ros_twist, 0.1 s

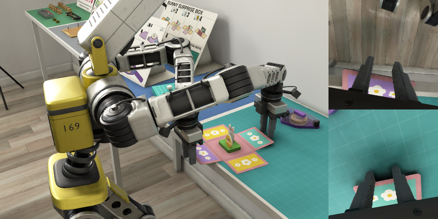R 555 -94 19, -5 -1 -100, 8 -100 0, 29. L 267 -115 5, 5 1 -100, -7 100 1, 31. Base. Camera -92 -1053 713, 26 84 -47, 95 -32 -5

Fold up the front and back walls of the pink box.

right_twist: {linear: {x: 0.001, y: -0.003, z: 0.009}, angular: {x: 0.00, y: 0.11, z: 0.02}}
right_gripper: {position: 0.029}
left_twist: {linear: {x: 0.002, y: 0.001, z: 0.006}, angular: {x: -0.01, y: -0.08, z: 0.00}}
left_gripper: {position: 0.031}
cmd_vel: {linear: {x: 0.000, y: 0.000}, angular: {z: 0.00}}
